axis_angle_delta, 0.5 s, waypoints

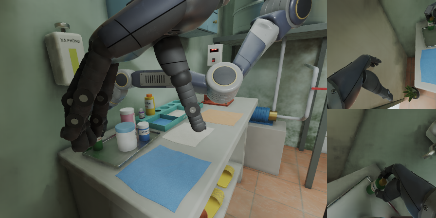R 721 -247 72, 13 -3 -99, 96 -23 14, 32, tips 15 24 124, 24 71 126, 6 70 125, -10 40 64, -21 39 58. L 501 143 244, 0 0 -100, -100 0 0, 96, tips 15 12 123, 21 -106 124, 4 -106 125, -13 -107 122, -28 -104 102. Base. Camera 488 307 312, -4 -96 -29, -100 6 -5

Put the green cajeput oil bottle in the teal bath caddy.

right position: -0.8 -0.9 1.0; gripper: 1.6; thumb: 0.1 1.5 -0.3; index: -0.1 -1.1 -0.2; middle: -0.1 -0.7 -0.2; ring: 0.0 0.0 -0.5; little: 0.0 0.0 -0.4
left position: 0.0 0.0 0.0; rotation: 0.34 -0.94 -0.01 0.1
base: 0.0 0.0 0.0
